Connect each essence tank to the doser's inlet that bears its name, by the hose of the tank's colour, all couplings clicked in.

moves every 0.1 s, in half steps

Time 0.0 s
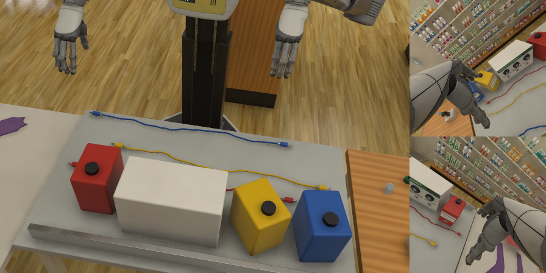C547 R412668485500600500478500402103t509490633i525612635m507613635r489613631e363648571 L556652470500600500521500598104t509510633i525388635m506387635r489387631e632643534

R500498502 L500498504
B500503499
R500498504 B499511497
B499523494
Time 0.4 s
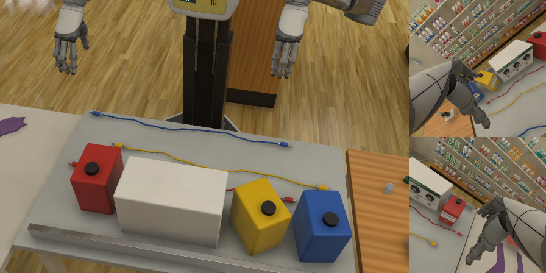C547 R413669485500600500477500403103t509490633i525612635m507613635r489613631e364648571 L557652470501600500522500598104t509510633i525388635m506387635r489387631e633643533

B499534492
B498544489
L512502499 B498552487
B498559485
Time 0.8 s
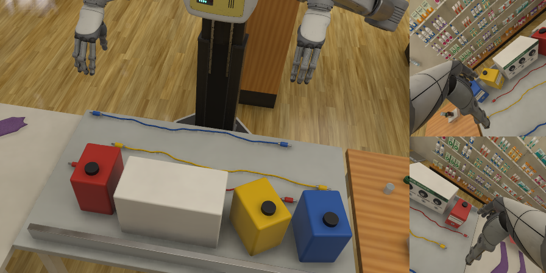C547 R429668485500600500474500403103t509490633i525612635m507613635r489613631e380647572 L572652464500600500525500597104t509510633i525388635m506387635r489387631e647643527

B498564484
B498566483
B498566483
B497565484
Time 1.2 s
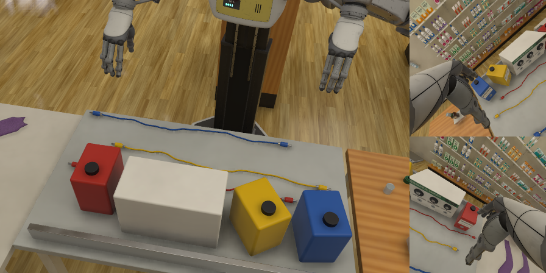C547 R449668484500600500470500405103t509490633i525612635m507613635r489613631e404648574 L591652456500600500530500595104t509510633i525388635m506387635r489387631e668643514

B497561485
B498555486
B499546488
B499538491
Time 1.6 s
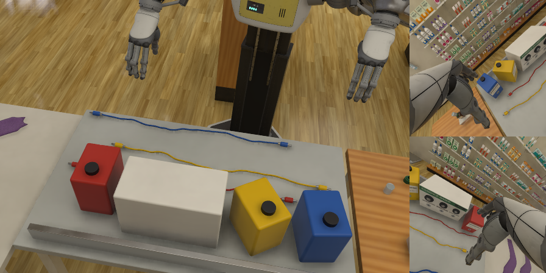C547 R466668482499600500466500406103t509490633i525612635m507613635r489613631e425648574 L606652449500600500534500594104t509510633i525388635m506387635r489387631e686643503

B499527494
B499515496
hold
hold
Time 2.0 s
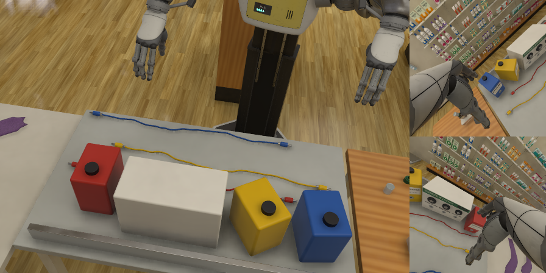C547 R469668481499600500465500406103t509490633i525612635m507613635r489613631e431648574 L609652447500600500535500594104t509510633i525388635m506387635r489387631e692643500

hold
hold
hold
hold
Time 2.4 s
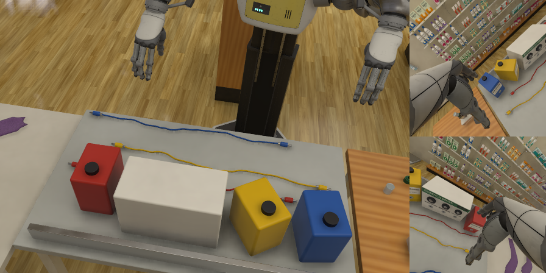C547 R469668481500600500465500406103t509490633i525612635m507613635r489613631e431648573 L609652447500600500534500594104t509510633i525388635m506387635r489387631e692643500

hold
hold
hold
R498502502 L498502502
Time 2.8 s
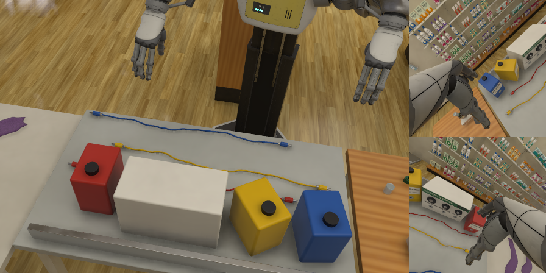C547 R469668481500600500465500406103t509490633i525612635m507613635r489613631e431648573 L609652447500600500535500594104t509510633i525388635m506387635r489387631e692643500

R500514502e501518496 L500514502e495518495
R502530502e501534496 L501530504e497534497
R501546504e502544498 L501544504e498544498
R500550502e502548498 L500550502e498548498
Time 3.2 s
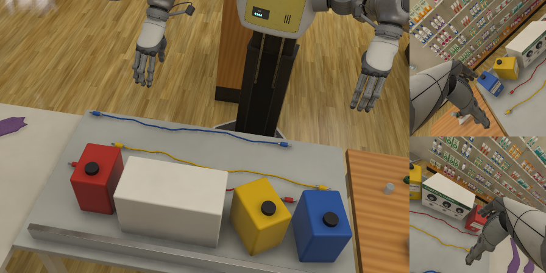C547 R469676481500600500465500406103t509490633i525612635m507613635r489613631e431653574 L609660447500600500535500594104t509510633i525388635m506387635r489387631e693648500

R500546502e502548498 L500546502e495550497
R501542504e501548496 L501542504e495550495
R499536504e501544496 L501536504e495544495
R501524504e503534493 L500522502e492534494
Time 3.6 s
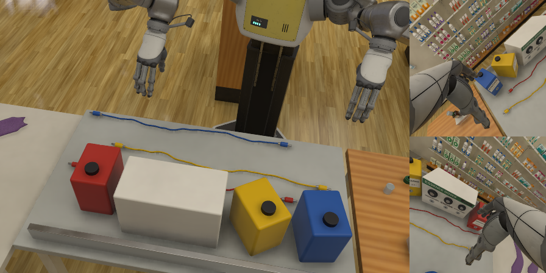C547 R469685481500600500465500406103t509490633i525612635m507613635r489613631e431663574 L609668447500600500535500594104t509510633i525388635m506387635r489387631e693658500

R500508502 L500508502
R500498502
hold
hold
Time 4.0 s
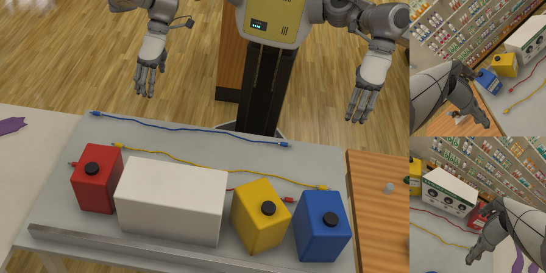C547 R469685481500600500465500406103t509490633i525612635m507613635r489613631e431664573 L609669447500600500535500594104t509510633i525388635m506387635r489387631e692660500

hold
Rm500499500
Ri498500500m499487501r500493501
Ri495500500m498454486r499465497
Ri493500499m499443464r500435471
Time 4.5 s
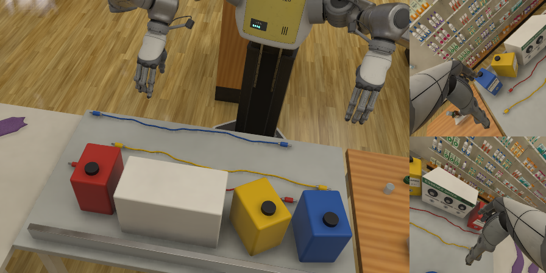C547 R469685481500600500465500406090t509490633i521612635m505580629r488589631e431665573 L609669447500600500535500594104t509510633i525388635m506387635r489387631e692660500

Ri494500499m501453451r500443448
Rm502479463r503470446
Rm501494483r501494468
Rm501498493
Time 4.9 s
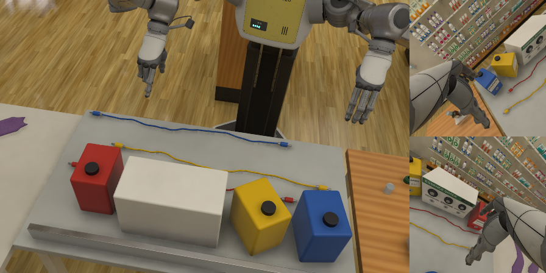C547 R469685481500600500465500406073t509490633i517612634m507547585r489544573e431665573 L609669447500600500535500594104t509510633i525388635m506387635r489387631e692660500

Rm500500495
Rr500500499
hold
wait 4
Li498500500m499513500r500505501
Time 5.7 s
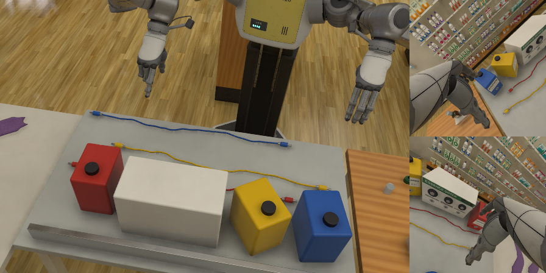C547 R469685481500600500465500406073t509490633i517612634m507547580r489544572e431665573 L609669447500600500535500594104t509510633i525388635m506387635r489387631e692660500

Li495500500m498542489r499529498
Li493500500m499560463r499563474
Li494500500m501548448r501562447
Li496500500m502523458r505534447
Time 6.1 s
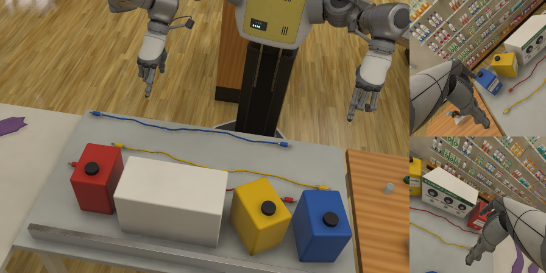C547 R469685481500600500465500406073t509490633i517612634m507547580r489544572e431665573 L609669447500600500534500594076t509510633i518388635m505448601r487449606e692660500

Lm501505480r502507469
Lr499501491
Lr500501495
hold
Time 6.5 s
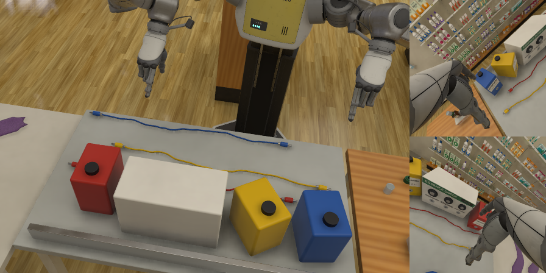C547 R469685481500600500465500406073t509490633i517612634m507547580r489544572e431665573 L609669447500600500535500594073t509510633i516390635m506453581r489457574e692660500

hold
hold
hold
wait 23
R496510501496498501500t501505501i500491502 L498508502500500498500t501495501i500503501
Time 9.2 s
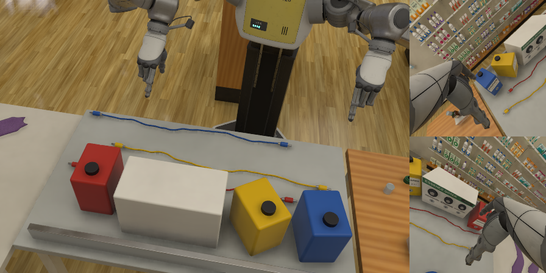C547 R469685481500600500465500406073t509490633i517612634m507547580r489544572e431665573 L609669447500600500535500594073t509510633i516390635m506453581r489457571e692660500

R489524498493496504500t501507501i499490502 L498522502499498494500t501492501i500506501
R478546495485490507500i499491501 L498544502495498489500t502489500i500509500
R467564491477486509500t501504500i500495500 L496564501494498483500t502489500i500510500
R459582489472484512500t500503500i500496500 L496582499493496479500t502490500i500509500
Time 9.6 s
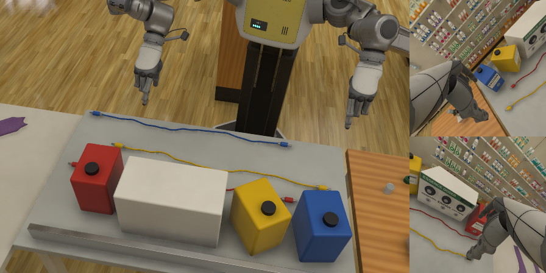C547 R463696479494599488473487405060t510498634i516600636m507547580r489544572e429670580 L609680446510599497533499594053t511497634i516401636m506453581r489457571e692663499

R452592488470482513500t500503500i500496500 L496592499493496477500t502491500i500510500
R448594489468480513500t501504500i500496500 L498596498490496476500t502490500i500510500
R446592490466480514500i500496500 L498600498490496476500t502489500i500510499
R448588489466480514500t501503500i500496500e499564560 L495598497490496476500t502490500i500509500
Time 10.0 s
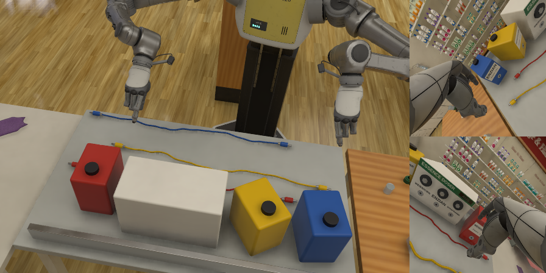C547 R452716475488593465489464407053t511502634i516596636m507547580r489544571e426681594 L609701445527596492530500595035t513484634i516414635m506453581r489457571e688672497

R448584489468480513500t501504500i500496500 L495600497492496475500t502491500i500510500
R450580487468480513500i500496500 L497600497492496475500t501492500i500505500
R452576486466480514500t501504500i500496500 L501598496492496475500t501494500i500505500
R455570483466480514500t501504500i500496500 L501598494491496477500t499501500i500505499m500500499
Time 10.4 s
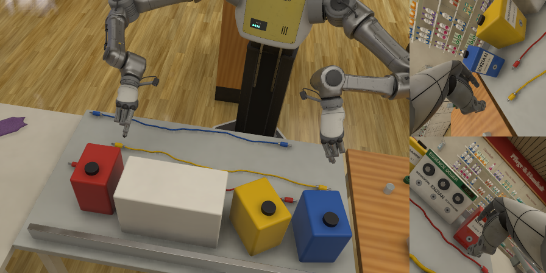C547 R442731471486581444506444417046t511506634i516590636m507547580r489544571e427692603 L609721444544589488527500596022t514475634i517421636m506453581r489457571e682684494

R456566479468480513500t501504500i500496500 L499598494491496477500t500490498i501517497m500500497r500499498
R457562471468480513500t501504500i500495500 L497598497490496476500t500500501i500502500m500499500r500499500e459550491
R458556466468480513500t501503500i500495500 L497594497492496475500t500493499i500504499m500500501
R463548465470482513500t501503500i500495500 L500586498493498479500t499503501i499493502r500500501
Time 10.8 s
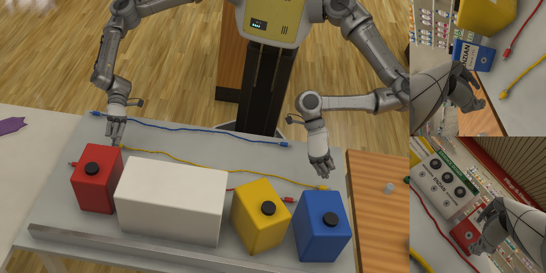C547 R433744463488565425524429434039t512511634i516585636m507547580r489544571e428695599 L609741442559579485524501597015t515472634i517429634m507453580r489456571e674695492

R470538468474484512500t500503500i500495500 L500578500494498481500
R480524476481490508500i500495500 L502556502495498487500i499496501
R488514484489494505500t501503500i500494500 L500534500496500493500
Rt501503500i500494500 L500514502497500497500
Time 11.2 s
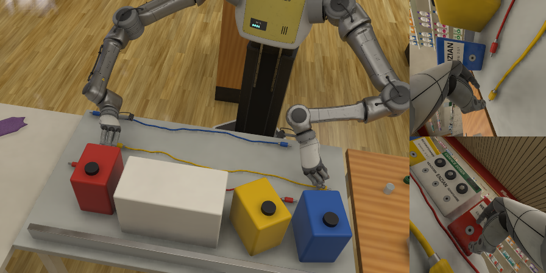C547 R429749458491556417532423445032t513514634i516578636m507547580r489544571e432700590 L609752442566573482523502597019t514474634i516424636m507453580r489456571e668702493

R500498500t501503500i500494500 L502504502
R500498502500500502500t501504500i500494500
Rt501504500i500494500
Rt501505500i500494500
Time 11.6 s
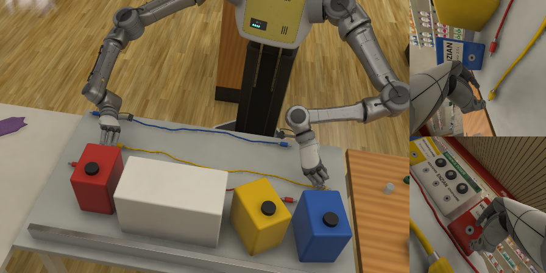C547 R429749458491555417533423445024t513519634i517571636m507547580r489544571e432700589 L609752442566573482523503597019t514474634i516424636m507453580r489456571e668703493

Rt501505500i500494500
Rt501505500i500494500
R505494503t501505500i501494500
Rt501505500i501494499 L505496503
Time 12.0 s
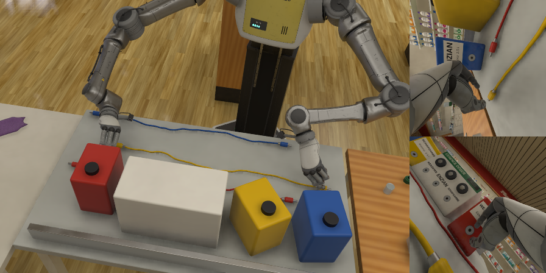C547 R429748458491556417533423445015t514524634i517564636m507547580r489544571e432700589 L609752442566573482523503597019t514474634i516424636m507453580r489456571e668703493

Rt501505500i501494499
Rt501504500i500495500
Rt501505500
Rt501505500i500496500
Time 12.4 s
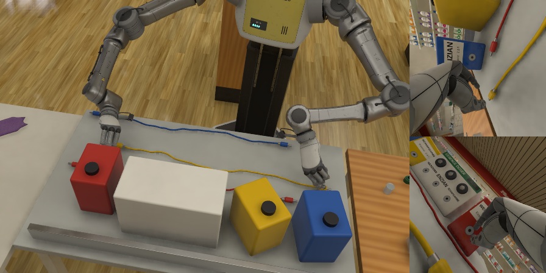C547 R429748458491556417533423445006t515530634i518559636m507547580r489544571e432700589 L609752442566573482523503597019t514474634i516424636m507453580r489456571e668703493

R503496503t501505500i501496499
Rt501505501
Rt501504500i500498500
Rt501505500
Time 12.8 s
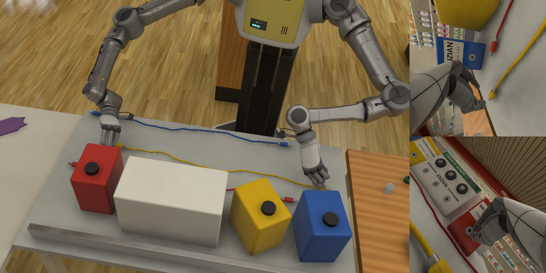C547 R429748458491556417533423445000t516536634i518556636m507547580r489544571e432700590 L609752442566573482523503597019t514474634i516424636m507453580r489456571e668703493

R502498500t501506500
R505496493
R507494484t501505500
R505494476t501506500
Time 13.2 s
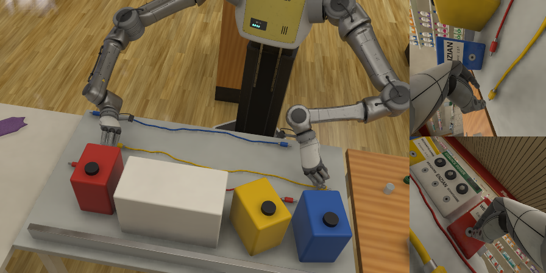C547 R429748456491556417533423445000t517541635i518555636m507547580r489544571e433700588 L609752442566573482523503597019t514474634i516424636m507453580r489456571e668703493

R502496471t500503500i500499500
R501496469t501511496i502489496m500500499r500500499e514494452
R501496469500500498500t502522491i504478491m500500496r500500497
R497498468t505537481i507468481r500500497
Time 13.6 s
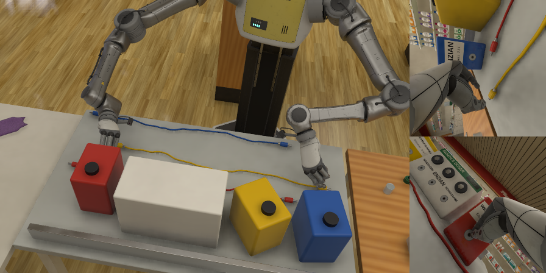C547 R430747451492555417532423445000t516538636i519547633m507547578r489544570e435699581 L609752443566573482523503597019t514474634i516424636m507453580r489456571e668703493

R493504461500500500500t502518494i501493497m500500497r500500497
R492506457t502517495i500498499m500500497r500500497e524492441
R492508455t502521494i500498499e526492441
R497506458t506543481i505476485m500500497r500501497e525496447
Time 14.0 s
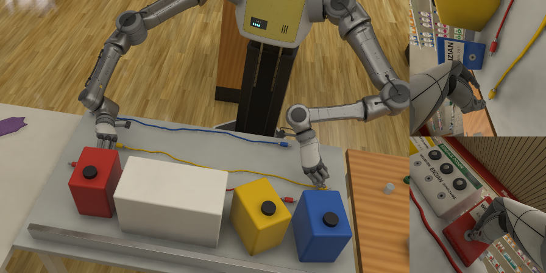C547 R428747446492556417532423445000t516535636i520543631m507547574r489544566e437697574 L609752443566573482523503597019t514474634i516424636m507453580r489456571e668703493

R500504465t505539484i504482489m500500497r500501497e523498456
Rt504533488i502487493e517500467
R503502487t503527491i501493496
R506502501t503522494i500498499m500500501
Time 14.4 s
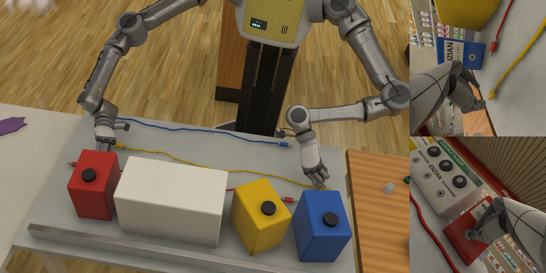C547 R427747444491556418532423445000t516535636i520543631m507547571r489545564e438696571 L609752442566573482523503597019t514474634i516424636m507453580r489456571e668703493

R511502512t502517496i499502501m500500502r500500502
R512500518t502510498i498509503m500500503r500500503
R510496518t502508498i499508502m500500504r500499504
R505494515i499506502m500500505r500499504 L503498503
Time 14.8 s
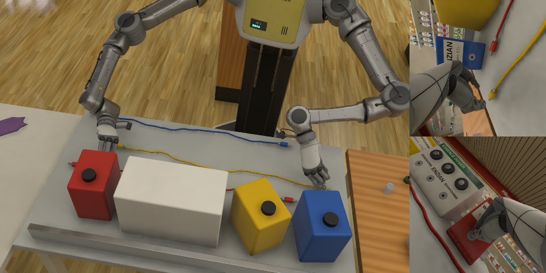C547 R429748446492555417533423445000t516539636i519551634m507547576r489544567e436697575 L609752442566573483523503597019t514474634i516424636m507453580r489456571e669703493

Rm500500504r500499504
Rt501507499i499502501m500500503
Rt502516495i502488496m500500501r500500501
Rt502518494i503485494m500500498r500501498
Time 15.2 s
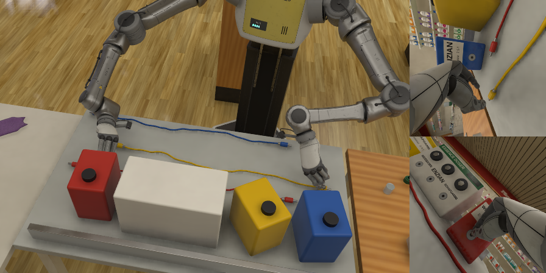C547 R429748447492555417532423445000t517543635i518554635m507547579r489543570e436697576 L609752442566573482523503597019t514474634i516424636m507453580r489456571e668703493

Rt501514495i502488496m500500497r500500497
Rt500502499i499502500m500500499r500500499
Rm500500501r500500501
Rm500500502r500500502
Rt501506499i500499500m500500502r500500502
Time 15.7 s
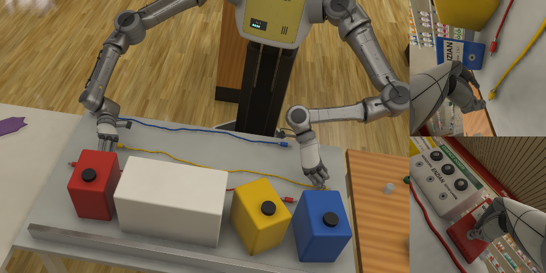C547 R429748447492555417532423445000t517541635i518553635m507547578r489544569e436697576 L609752442566573482523503597019t514474634i516424636m507453580r489456571e668703493

Rt501508498i500498499
Rt501507499i500499500
Rt503524490i504479490m500500499r500500499
Rt503527489i505475489m500500497r500500497
R501492506502502502500t502519492i503483493r500500498
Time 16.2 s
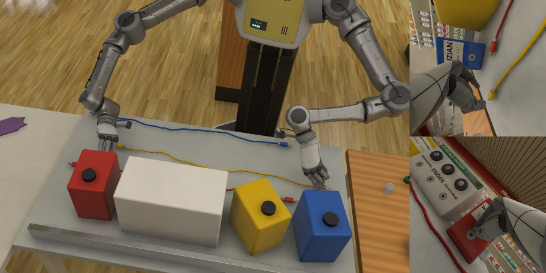C547 R429748447492555417532423445000t518545635i518555635m507547578r489544569e436697576 L609752442566573482523503597019t514474634i516424636m507453580r489456571e668703493

R498488511509504502500t499500498i500501499m500500501r500500501
R494480518515506503500t497485499i498516501m500500503r500500503
R494474526524508505500t497483499i497522500m500500503
R494470530530510508500m500500502
